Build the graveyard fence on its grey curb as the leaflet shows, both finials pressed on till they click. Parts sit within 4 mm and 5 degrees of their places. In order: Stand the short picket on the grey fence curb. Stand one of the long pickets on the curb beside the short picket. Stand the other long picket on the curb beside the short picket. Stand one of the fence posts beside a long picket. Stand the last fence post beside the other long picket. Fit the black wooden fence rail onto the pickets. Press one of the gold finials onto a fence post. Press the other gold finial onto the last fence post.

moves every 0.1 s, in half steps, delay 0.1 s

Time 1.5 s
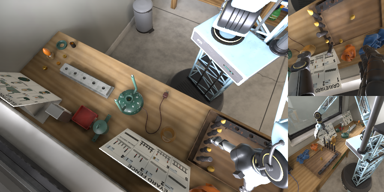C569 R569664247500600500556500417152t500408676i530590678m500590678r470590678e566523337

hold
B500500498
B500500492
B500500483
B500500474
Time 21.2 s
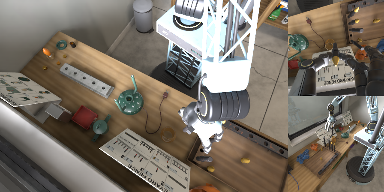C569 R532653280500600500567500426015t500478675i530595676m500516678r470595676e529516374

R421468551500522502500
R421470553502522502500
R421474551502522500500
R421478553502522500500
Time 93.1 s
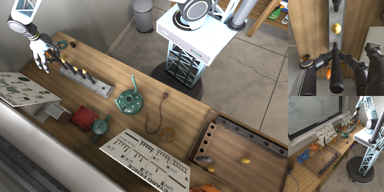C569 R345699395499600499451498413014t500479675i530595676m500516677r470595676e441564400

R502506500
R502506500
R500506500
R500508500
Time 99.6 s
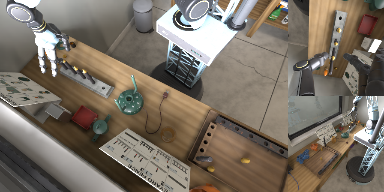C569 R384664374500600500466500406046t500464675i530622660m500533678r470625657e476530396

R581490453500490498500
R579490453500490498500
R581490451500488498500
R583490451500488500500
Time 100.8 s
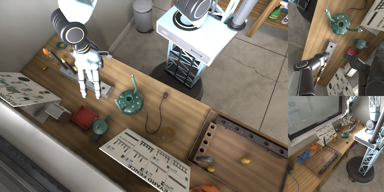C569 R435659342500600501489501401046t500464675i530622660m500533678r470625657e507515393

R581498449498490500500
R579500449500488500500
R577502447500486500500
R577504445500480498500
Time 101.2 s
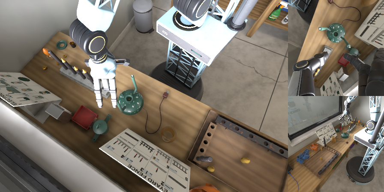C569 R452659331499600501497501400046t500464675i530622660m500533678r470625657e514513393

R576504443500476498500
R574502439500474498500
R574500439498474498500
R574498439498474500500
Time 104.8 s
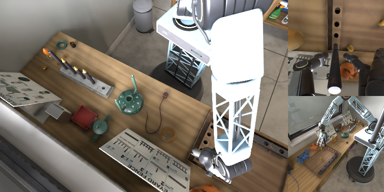C569 R557706248500600501586501449046t500464675i530622660m500533678r470625657e533552323

hold
Rt500503500i500503497m500497500
Rt500504500m500495500
hold
Rt500504500m500495500
Rt500504500
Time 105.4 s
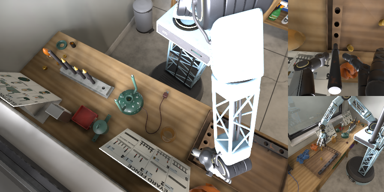C569 R557706248500600501586500449039t500467675i530621660m500530678r470625657e533552323

Rt500501500
Rt500507499i500501499m500488497r500496504
Rt500501500i500504497m500500501r500501500
Rt500504501m500498501
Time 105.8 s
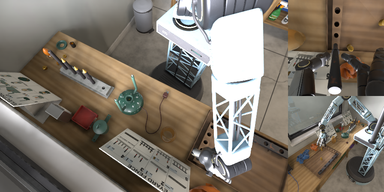C569 R557706248500600501586500449032t500470675i530621660m500525677r470624657e533552323

Rt500503501m500498502r500501499
Rm500495500
Rt500505500m500494500
Rt500505500m500494500
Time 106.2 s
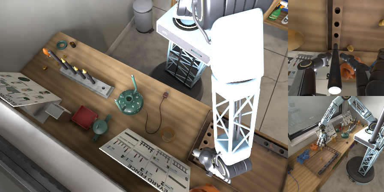C569 R557706248500600501586500449023t500474676i530624657m500521679r470623658e533552323

Rt500505500m500494500
Rt500503499i500499500m500494498
Rt500510496i500495505m500483492r500499501
Rt500517493i500493506m500473487r500495504
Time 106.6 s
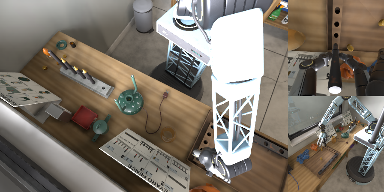C569 R557706248500600500586500449017t500477676i530624658m500517679r470623659e533552323

Rt500519492i500492506m500472486r500491507
Rt500519492i500492506m500471486r500491507
Ri500492506r500492506
Ri500492505r500492505
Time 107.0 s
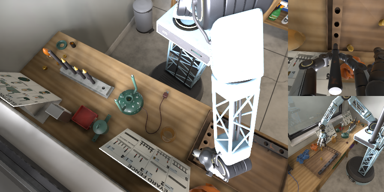C569 R557706248500600500586500449015t500478675i530615665m500516678r470614666e533552323

Ri500492505r500492505
Ri500492505r500493504
R502496500i500492505r500492504
R502492502i500492505r500493504
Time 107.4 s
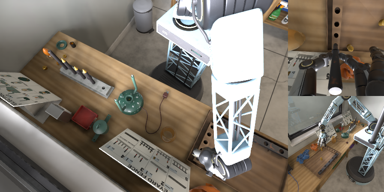C569 R557706248500600500586500449015t500478675i530605671m500516678r470605671e533552323

R502484502i500493504r500494503
R500478500i500495502r500494503
R500462498
R502442500
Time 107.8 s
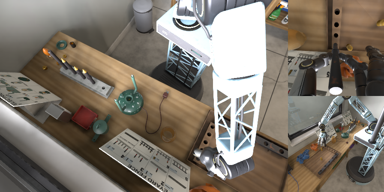C569 R558703248500600500586500449015t500478675i530597675m500516678r470597675e533551324

R500424502i500498501r500498501
R496414502500502500500
R487412507500506500500
R476412516500508500500
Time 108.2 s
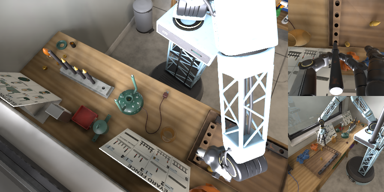C569 R557687248500600500586500448015t500478675i530595676m500516678r470595676e532543331

R463414529500508500500
R448418537502510500500
R442426543502512500500
R442436545502512500500
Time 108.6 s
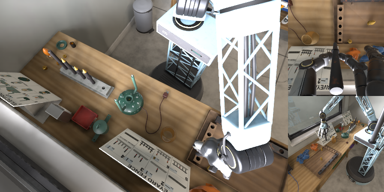C569 R549669255500600500582500443015t500478675i530595676m500516678r470595677e529532344

R441446547502514500500
R439452551502520500500
R437456550502522500500
R435460552502522500500
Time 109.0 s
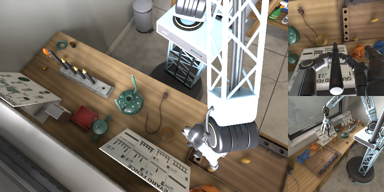C569 R537658265500600500574500433015t500478675i530595676m500516678r470595677e527524358

R433464554502522500500
R430464560502522500500
R430464564502522500500
R430466566500522500500
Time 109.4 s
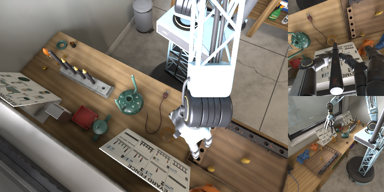C569 R523651277500600500563500422015t500478675i530595676m500516678r470595677e527517371

R428470566500522500500
R425472567502522500500
R426474565502522500500
R426480561502522502500
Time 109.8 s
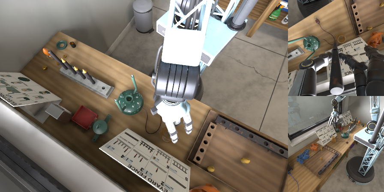C569 R508644291500600500550500413015t500478675i530595676m500516678r470595677e528513385

R428484560502522502500
R430484560502524500500
R430484562502524500500
R428484564502524500500
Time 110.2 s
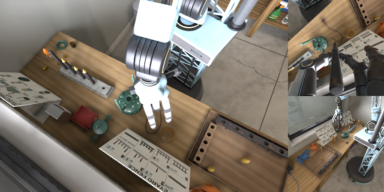C569 R493641304500600500534500406015t500478675i530595676m500516678r470595677e530510394

R428486564502526500500
R430488562500526500500
R430490562500524502500
R428492562502524502500
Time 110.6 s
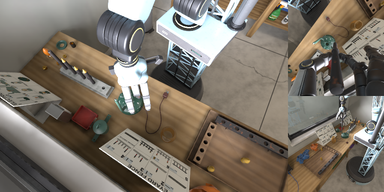C569 R478638317500600500517500401015t500478675i530595676m500516678r470595677e531509400

R426494561502524500500
R426496559502524500500
R424498557500524500500
R423498553500526502500
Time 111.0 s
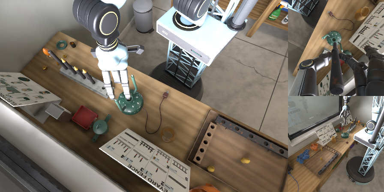C569 R463637330500600500499500400015t500478675i530595676m500516678r470595677e530509404

R419504549502526502500
R415514546502524500500
R414524544502524500500
R414532540500524502500
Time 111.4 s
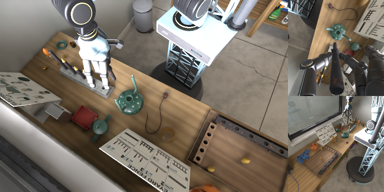C569 R446639341501600500481500402015t500478675i530595676m500516678r470595677e525509402

R420536539500524502500
R426538535500522502500
R433546532500518502500
R437560532500516502500
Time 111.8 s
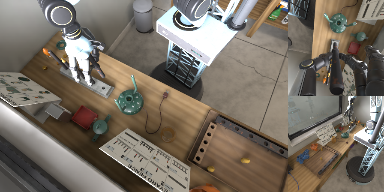C569 R430647349501600500465500406015t500478675i530595676m500516678r470595677e514512398

R443572529500516502500
R450582523500516502500
R462588519500512502500
R473590512500508502500
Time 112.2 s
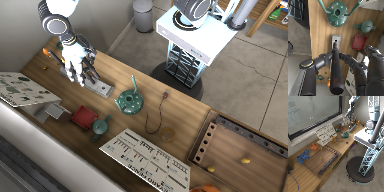C569 R418662355500600500454500411014t500478675i530595676m500516678r470595677e501518392

R485592507498506502500
R494592503496504504500
R498588502
R500580500
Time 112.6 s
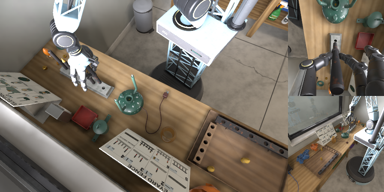C569 R415682356500600499451499413014t500478675i530595676m500516678r470595677e488525387

R502568498
R502552498
R502532498
R500514498
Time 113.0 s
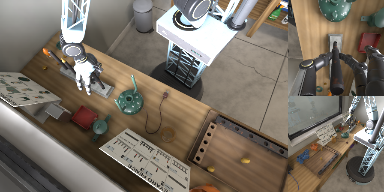C569 R415695356499600499451498413014t500478675i530595676m500516678r470595677e479531383

hold
R500498500
hold
hold
R500500502
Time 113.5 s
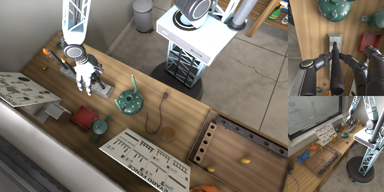C569 R415696356499600498451498413014t500478675i530595676m500516678r470595677e478532382

hold
hold
R500502500
R500504500
R500504500
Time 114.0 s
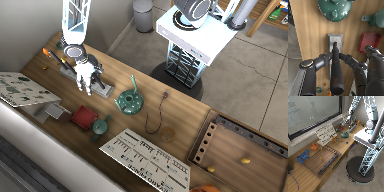C569 R415696356499600498451498413014t500478675i530595676m500516678r470595677e478532382

R500504500
R500504500
R500504500
R500504500
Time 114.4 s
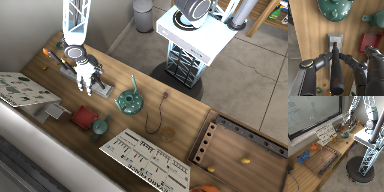C569 R415697356499600498451498413014t500478675i530595676m500516678r470595677e477533382

R500504500
R502504500
R500504500
R500504500
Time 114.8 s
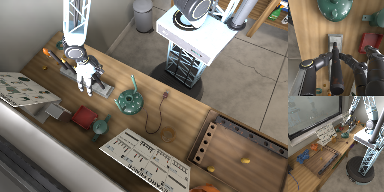C569 R415698356499600498451498413014t500478675i530595676m500516678r470595677e476533382

R500506500
R500506500
R500508500
R500508500
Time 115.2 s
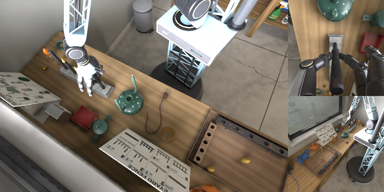C569 R415699356499600498451498413014t500478675i530595676m500516678r470595677e476534381

R500510502
R500508502
R500508500
R500508500
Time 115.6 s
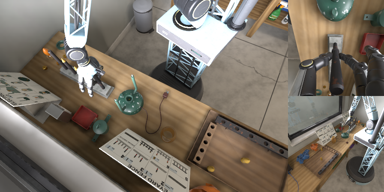C569 R415701356499600498451498413014t500478675i530595676m500516678r470595677e474535381

R500508500
R500508500
R500508500
R500508500
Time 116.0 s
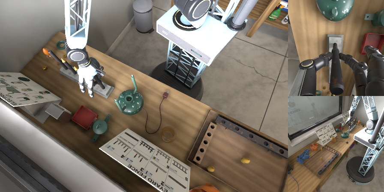C569 R415703356499600498451498413014t500478675i530595676m500516678r470595677e473536380

R500506500
R500506500
R500504500
R500504502
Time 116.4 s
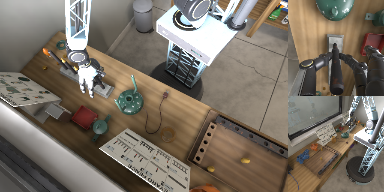C569 R415705356499600498451498413014t500478675i530595676m500516678r470595677e472537380

R502504502
R502504500
R500500500
hold
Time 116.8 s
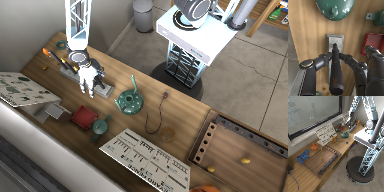C569 R415705356499600498451498413014t500478675i530595676m500516678r470595677e472537380

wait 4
Rt500517494m500472486
Rt500508497m500486494
Rt500499500m500499500
Rm500501500
hold
Rt500499500m500501500
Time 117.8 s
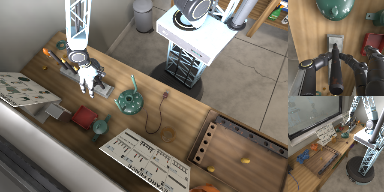C569 R415705356499600498451498413018t500477675i530595676m500518678r470595677e472537380

hold
Rt500494500i500504498m500505500r500504498
Rt500489500i500516491m500512499r500516491
Rt500487500i500520488m500514499r500522486
Ri500519488m500511500r500522486
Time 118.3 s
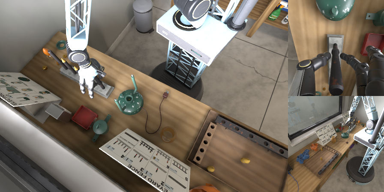C569 R415705356499600498451498413032t500470676i530603672m500525678r470603672e472537380

Rt500495500i500514490r500514490
Rt500499500i500510492r500509493
R502494500t500501500i500508494r500504496
R502484500
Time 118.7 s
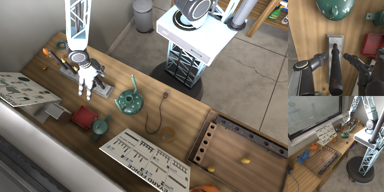C569 R415705356499600498451498413047t500463676i530621660m500533678r470620661e472537380

R500472500
R500460500r500503497
R500450500
R502444498r500503497
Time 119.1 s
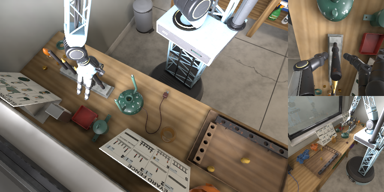C569 R415699356499600498451498413046t500464676i530625657m500533678r470619662e475534382

R502440500r500503497
R502438500500500500500r500506494
R500442500
R498448500r500507494
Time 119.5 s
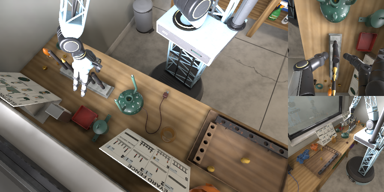C569 R415686356498600498451497413046t500464676i530625657m500533678r470618663e483528385

R498458500
R500468502r500503497
R500480502r500503497
R500492500
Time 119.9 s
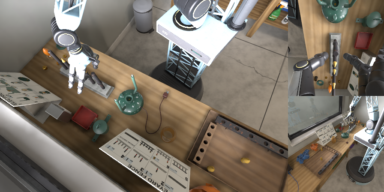C569 R415678356498600498451498413046t500464676i530625657m500533678r470622660e489524388

Rr500505496
hold
hold
Rt500496502i500498502m500504501r500499500
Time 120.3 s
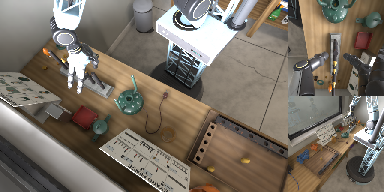C569 R415677356499600498451498413046t500464676i530625657m500533678r470624657e489524388

Rt500484505i500490508m500518504r500490508
Rt500466505i500482513m500536504r500478515
Rt500454501i500473517m500549500r500471518
Rt500457496i500476513m500537497r500475514
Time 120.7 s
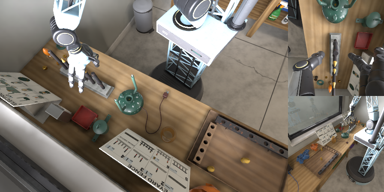C569 R415677356499600498451498413090t500444681i530612667m500558683r470611667e489524388

Ri500483509m500523496
Rm500510497
Rt500493497
Rt500497499
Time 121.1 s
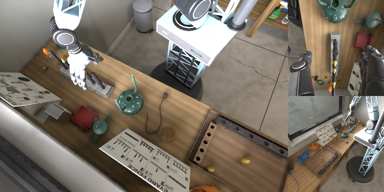C569 R415677356499600498451498413152t500410677i530592678m500589679r470591678e489524388

R506494497t500501499i500495500m500497499r500495500
R517484490t500506500i500492500m500493500r500492501
R532470481t500509500i500490500m500491500r500490500
R546460476t500510500i500490500m500490500r500490500
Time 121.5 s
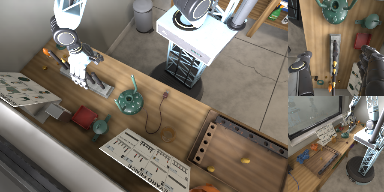C569 R417675355499600498451498413149t500413676i530585679m500584679r470585679e491523389

R559456469t500509499i500490499m500490499r500490499
R572458463t500508499i500490499m500490499r500489499
R578464457t500507499i500490499m500490499r500489499
R582470457t500507500i500490500m500490500r500489500
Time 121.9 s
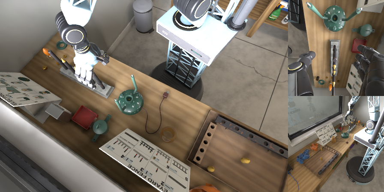C569 R430666348498600498451497413125t500423676i530572678m500572678r470571678e502517390

R584476458t500507500i500490500m500489500r500489500
R588480458t500508500i500489500m500489500r500489500
R588484456t500509500i500488500m500488500r500489500
R588488456t500509500i500488500m500488500r500488500
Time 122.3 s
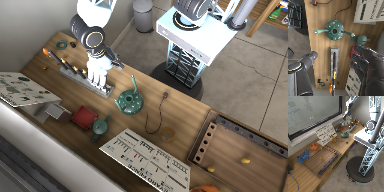C569 R448662339498600498451498413105t500431676i530559678m500559678r470558678e514513392

R588494460t500509500i500488500m500488500r500488500
R588500464t500510500i500488500m500488500r500488500
R590504466498502500500t500510500i500488500m500488500r500488500
R590506464t500511500i500489500m500489500r500489500
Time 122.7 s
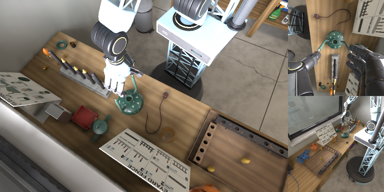C569 R467661330498600498451498413081t500441676i530545678m500545678r470544678e522511394

R590508466t500510500i500495500m500495500r500495500
R588510466t500511500i500495500m500496500r500496500
R589514468t500511500
R591516468t500507500i500499500m500500501r500500501
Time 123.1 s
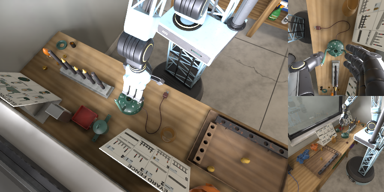C569 R485663323497600498450497413062t500452676i530537678m500537678r470537678e528510394

R589518468i500496500m500496500r500496500
R587520470498500498500i500499500m500499500r500499500
R587522470t500504500
R587524468498502500500t500505499i500499499m500498499r500499499
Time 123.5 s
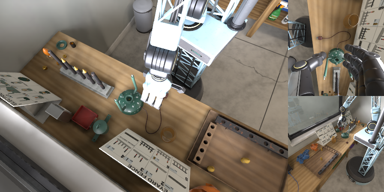C569 R504667316498600497450497414054t500457676i530534678m500535678r470534678e531511390

R589526468t500512498i500495499m500494499r500495499
R591526468t500502500i500501500m500501500r500501500
R591524472t500500501
R593524473
